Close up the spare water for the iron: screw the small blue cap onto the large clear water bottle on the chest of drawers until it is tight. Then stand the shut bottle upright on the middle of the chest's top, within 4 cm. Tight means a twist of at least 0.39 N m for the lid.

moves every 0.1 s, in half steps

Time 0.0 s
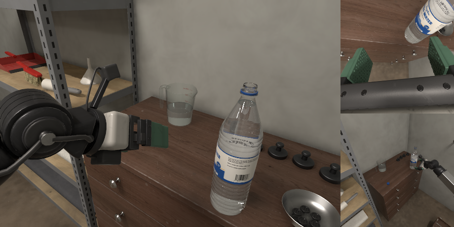C529 R491561337562553558578456456094e443543292

R500498500
R498500506498498499500
R495502514493494495500
R489506526486486492500
R481508541478480490494
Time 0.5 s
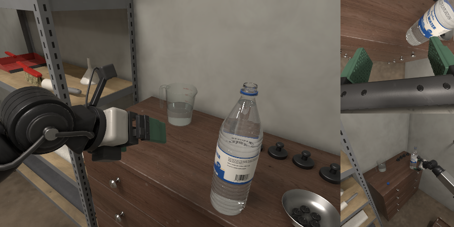C529 R489562341560555558579450465088e443543295

R476512559471472485500
R471518573463464479497
R464522582459458479500
R463522584456454479497
R462522586456454479500
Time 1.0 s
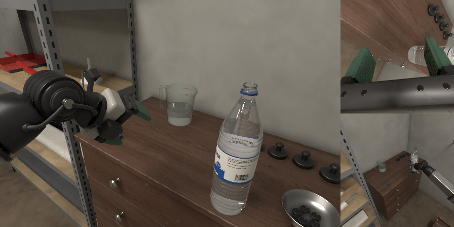C529 R480568361551565556572432515082e440543313

R463524584457452482497
R463526584457452485500
R463526584456450486497
R463526581458450487500
R463528581458448490497
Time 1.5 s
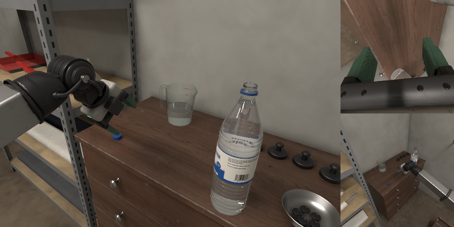C529 R470575383537580547543440568073e438543338

R464532580459448493500
R464536580459448496496
R465540575460448499500
R465544571458448500500
R470548564458448505500
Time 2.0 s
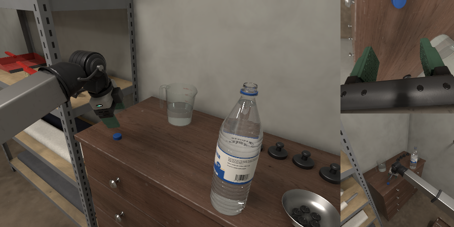C529 R460586403521594527500473596069e437545367

R473554557460450509496
R479554544464456509500
R483548532470464508500
R489538519478474507500
R493526510487482505500
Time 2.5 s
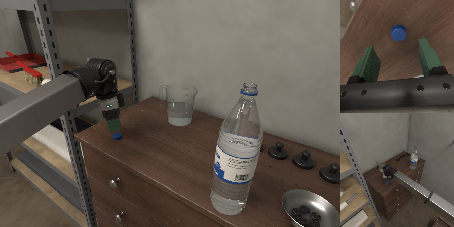C529 R456599413509599505468498595065e439555388

R498512503492490504500
R500504500
hold
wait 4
R503496500
hold
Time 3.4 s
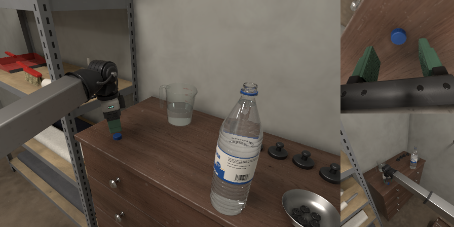C529 R456600413507600503466500594065e440556390

hold
R500500500500500500496
R502508501
R503520502501502498487
R507534505
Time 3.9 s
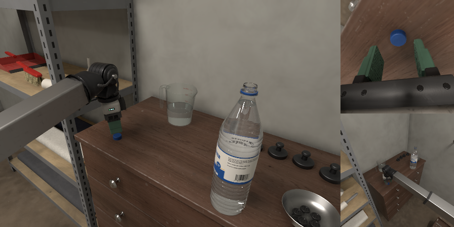C529 R456603413508600503466500594052e440558390

R505542506500500500495
R503540502
R502532501
R500520500
R500512500
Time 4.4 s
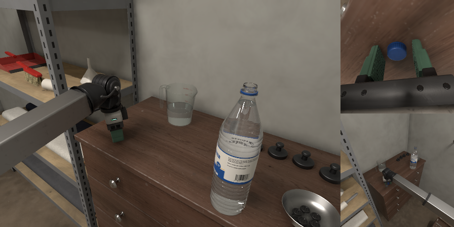C529 R457612414508600503466500594047e440567391

hold
hold
hold
R501498498500500500460
R501498498500500500460
R500498500500500500460
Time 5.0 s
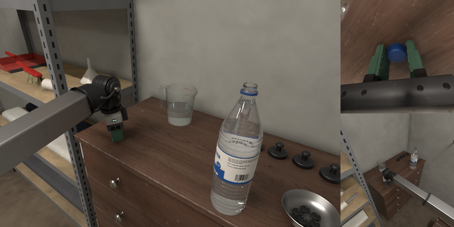C529 R457612414508600503466500594030e440567391

R500498500500500500470
hold
hold
R503492500
R504482498500496500500
R506466495501488498500
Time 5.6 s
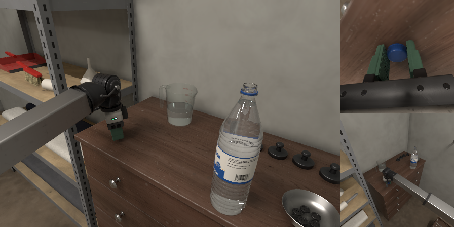C529 R457610413508600503464500593030e441566391

R511446488501478496500
R519426479499464492500
R528410471499452484500
R535402464499442477500
R543398456497436469500
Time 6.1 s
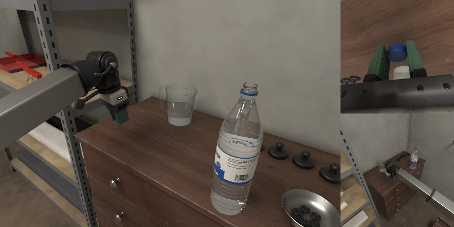C529 R464588406520598508430508571030e442548383

R550402449492432463500
R556406444490434459500
R558410441486436456500
R561414437482436453500
R565416435475438451500
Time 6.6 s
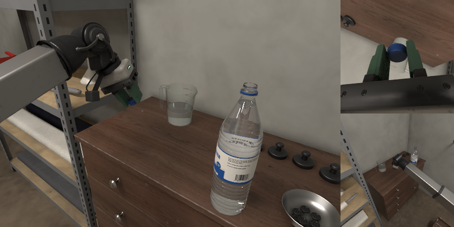C529 R479564391549585517413547517030e442531365

R567418432473442452500
R568420430469446454500
R568424430463448455500
R570428427461450458500
R571430425458454466500
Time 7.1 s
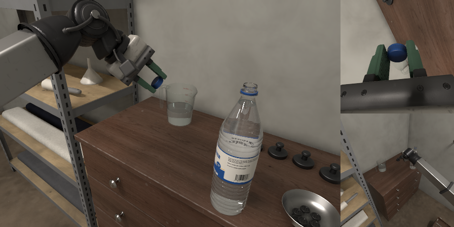C529 R497544372570567522443572460030e447521345

R574436422453456472500
R575440423450456480500
R575446423450458485500
R577456424452462488500
R571464430456466489500
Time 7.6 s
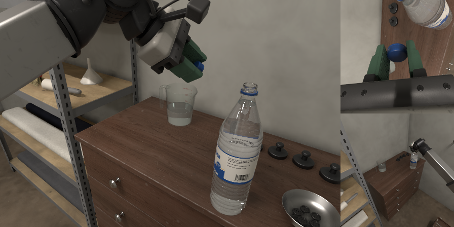C529 R517530351573566521478551417030e464509327

R560472442464472492500
R544482458473480493500
R532490471483488496500
R517496485491494499500
R506498495496498499500
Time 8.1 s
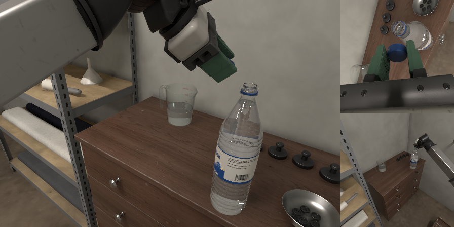C529 R527527343572566519492535407030e474505318

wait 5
R499498502
hold
R499498502
hold
hold
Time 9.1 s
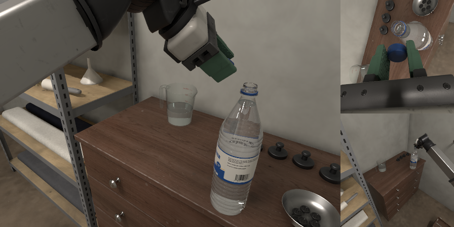C529 R526527343573566519492535407030e474505319

R513506502498500513500
R525514503496500524500
R537518504494500530500
R538520505493500534500
R536518508492500536500
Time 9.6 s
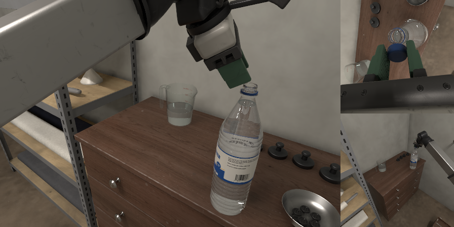C529 R534531344554582515484528405030e488502321

R530516506493500534500
R522512503494500530500
R515506503494500525500
R510502502496500524500
R509500501496500524500
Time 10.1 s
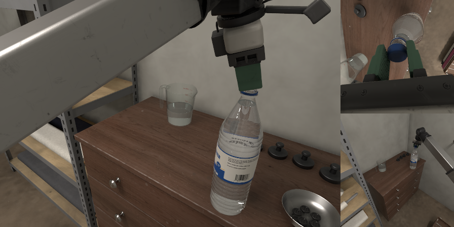C529 R539534345532594511478518404030e504498325

R506500502493500527500
R503500502494500530500
R502502501494500533500
R502502501493500534500
R500504500493500531500
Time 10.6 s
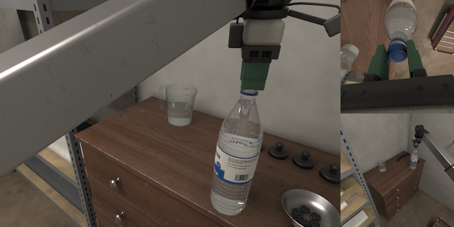C529 R540535345503600505475505403030e518496328

R500504500494500525500
R499506502497500518500
R500506500499500509500
hold
hold
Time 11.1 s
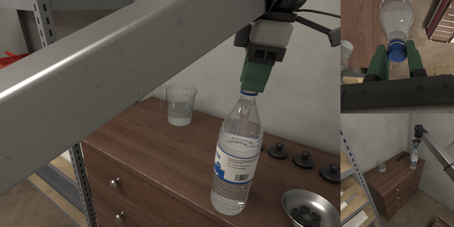C529 R540536345492600503475501403030e525497330

R497506500499516502500
R497512500499546502500
R498518499500570500500
R497522500500580500500
R497524500499582502500
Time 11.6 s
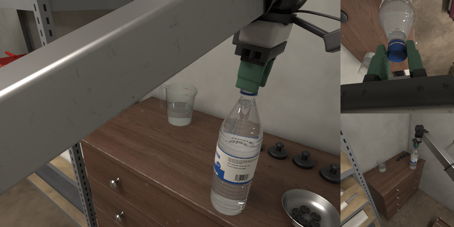C529 R539536345494600506431501428030e524497328

R497526500499584502500
R497526500500584500500
R497528500499584502500
R497528500499584502500
R497528500499584502500
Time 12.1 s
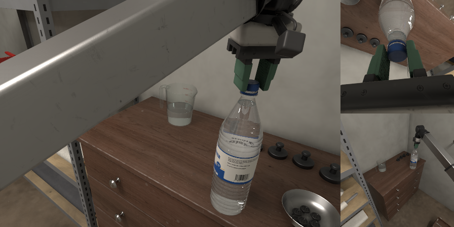C529 R539536345500600509400501496030e521497327

R497528500499584502500
R496530502499584502500
R496530502499582502500
R496530502499582502500
R496528502499584502500
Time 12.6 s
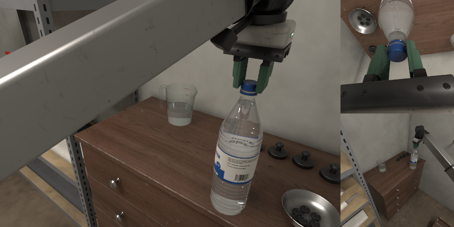C529 R539536345506600506424501565030e518498328

R496528502499584502500
R496530502499584502500
R496530502499584502500
R498530503499584502500
R498530503500582503500
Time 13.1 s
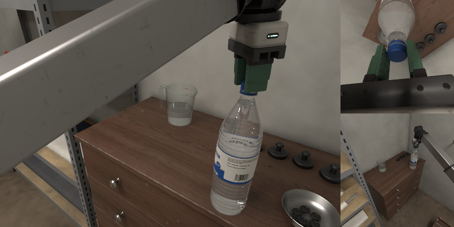C529 R539536345509600501490500600030e517498331

R498530503500582503500
R496530502499584502500
R498530503499584502500
R498530503499584502500
R498530503502584501500
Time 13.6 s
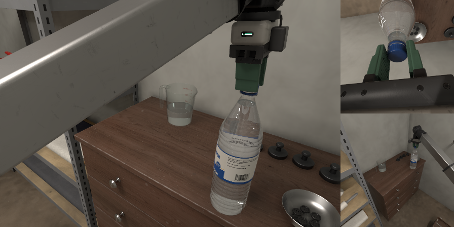C529 R539536345507600494562500579030e518498334

R498530503502582501500
R498528503500580503500
R498528503499576502500
R498530503500570500500
R498530503502566501500
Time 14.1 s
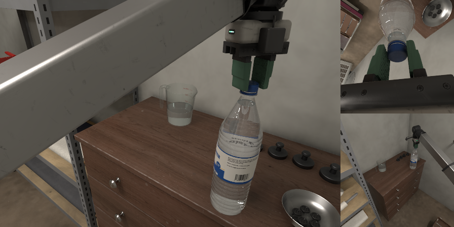C529 R539536345502600492598500522030e520498335

R499530502502558501500
R499528502502536501500
R498528503500518500500
hold
hold
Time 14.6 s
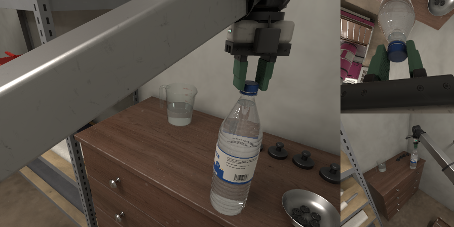C529 R539537345500600491600499500030e521498335

R499512504
R499500504500502503514
R499496502
hold
hold
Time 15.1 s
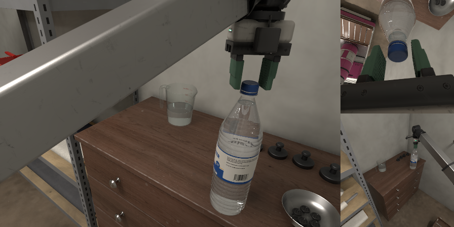C529 R539536345500600492600500499044e521497335

R499498502500494500500
R499498502500466500500
R499498502502438501500
R500496500502422501500
R500498500500418500500
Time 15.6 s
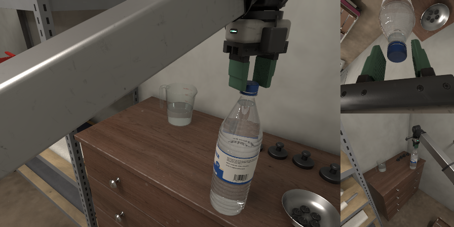C529 R539536345503600493590501544044e520497335

R498498499500418500500
R498498499500426500500
R500498500500454500500
R499498502500482500460
R499498502500496500460
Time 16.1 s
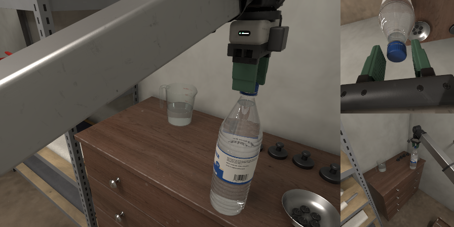C529 R539536345506600494563501578044e518497334

R500498500500500500460
R500498500500502500469
hold
hold
R502502501500516500500
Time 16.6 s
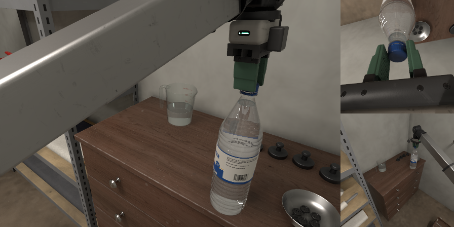C529 R539536345506600494564501577030e518497334

R502508501500546500500
R501514498500566500500
R500518500500570500500
R502522501500560500500
R502524501500542500500
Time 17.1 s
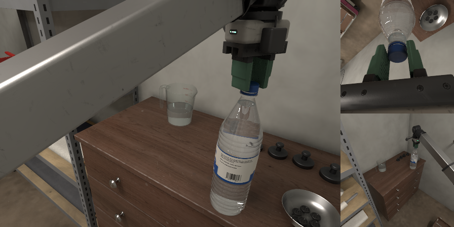C529 R539536345503600492593500536031e519498335

R501524498499530502500
R501526498499526502500
R500526500502526501500
R500528500502524501500
R500528500500522500500
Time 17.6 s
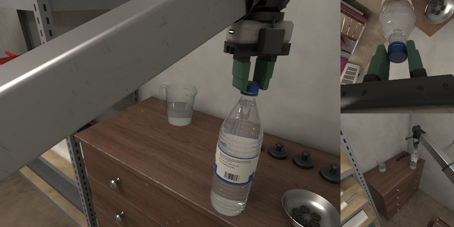C529 R539537345501600492599500517031e521498335

R502500501500492500500
hold
hold
hold
hold
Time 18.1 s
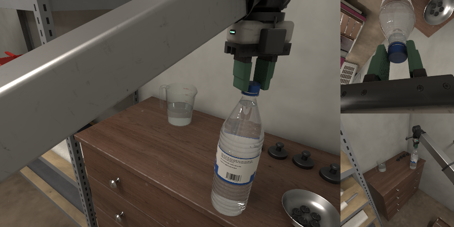C529 R540537345502600492598500521030e520498335

R499498502500500500524
R498496503502502501500
R498496503506508502500
R498496503513516502500
R499498504528528502500
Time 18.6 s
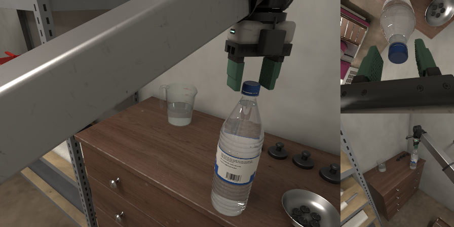C529 R539537346500600499599500513054e521497333

R500500507539538500500
R500500507544546499500
R501498506547550496500
R504498505547550492500
R504498505546550486500
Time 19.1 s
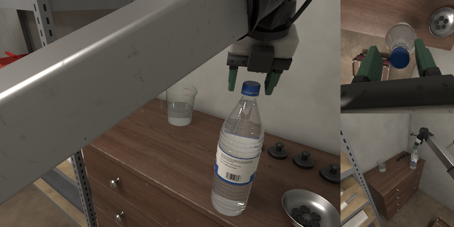C529 R540537347512592538595500470054e516501317

R505498506547548482500
R507496505545548478500
R506494502543542474500
R507494500539532471494
R504496501532520476500
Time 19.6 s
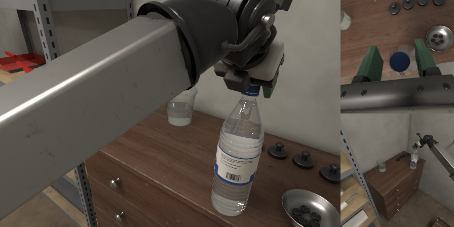C529 R542536348547566559578500437054e501512307

R502496501521510483500
R502496501511504491500
hold
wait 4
R499498502500500500460
R499498502500500500460
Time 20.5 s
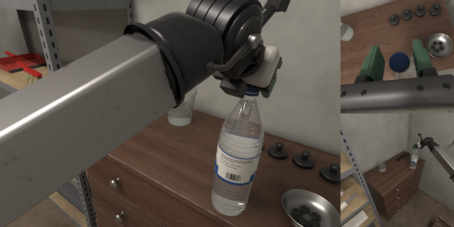C529 R542536348553559562576501435048e497516304

R500498500500500500460
R498498499500500500466
hold
hold
R499496502
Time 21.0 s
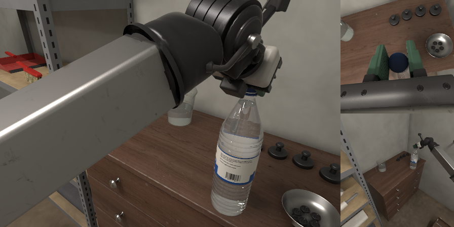C529 R542536348553558562576501435031e497516304

R500492500
R501486506
R499476512
R496468527
R493468541501498498500
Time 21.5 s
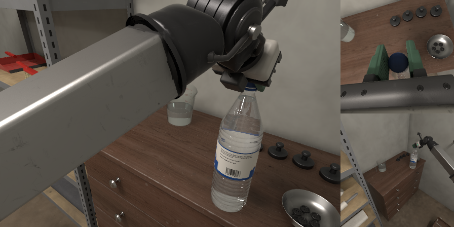C529 R542534351552559561576500435031e498514307

R489468554501496498500
R490474564501494498500
R490484571500494500500
R489490575500492500500
R490492574502492501500
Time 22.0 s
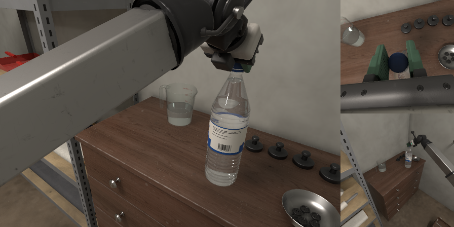C529 R540530368549559564579500439031e498511322

R490492574500492500500
R489492575501492498500
R487492574501492498500
R489494572500492500500
R489494572500492500500
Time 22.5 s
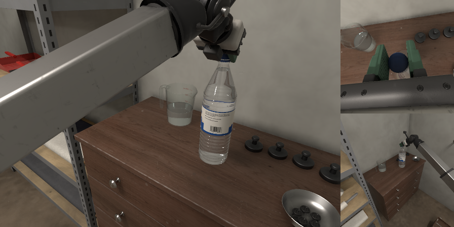C529 R538531389545558568583500445031e498511340

R490496566500494500500
R490500559500496500500
R491504548500496500500
R493508534
R496510519
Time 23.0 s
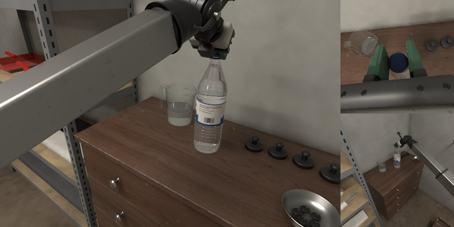C529 R536534404542558570586501448031e499513353

R498508510
R498504503
R497502500
hold
hold
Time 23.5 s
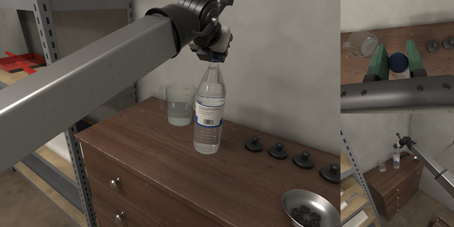C529 R536536405542558570586500448031e498515355

R498492499
hold
hold
hold
hold
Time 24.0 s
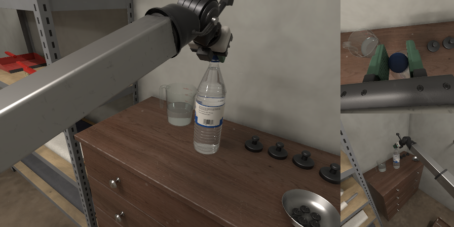C529 R536536405542558570586500448031e498515355

hold
hold
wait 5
R498498499500500500519
hold
hold
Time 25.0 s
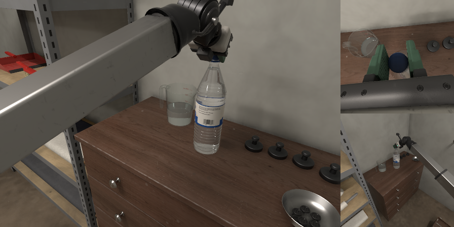C529 R536535405542558570586500448045e498515355

hold
R500500500500500500513
R496498495
R492496487500500500509
R482482473
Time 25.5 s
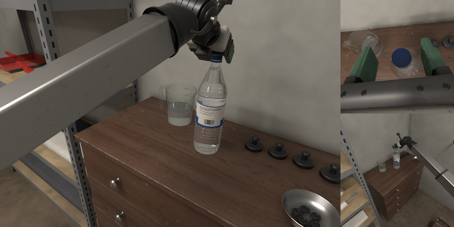C529 R534535403542558570586500448072e497515353

R474468460500500500511
R467454446
R465446439500500500508
R465448442
R469456449500500500503
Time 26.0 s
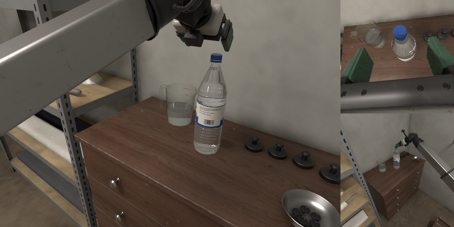C529 R526523389542558570586500448094e489505340

R477468462
R486480478
R494488491
hold
R500498500
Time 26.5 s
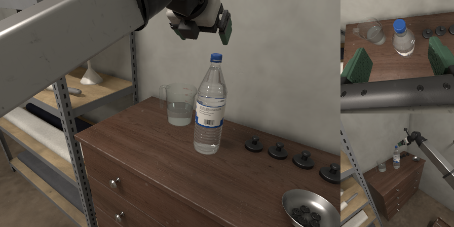C529 R523519384542558570586500448094e486501335

hold
hold
hold
hold
hold
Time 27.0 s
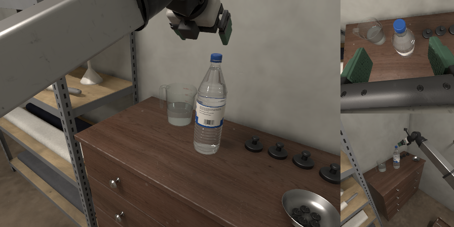C529 R523519384542558570586500448094e486501335

done
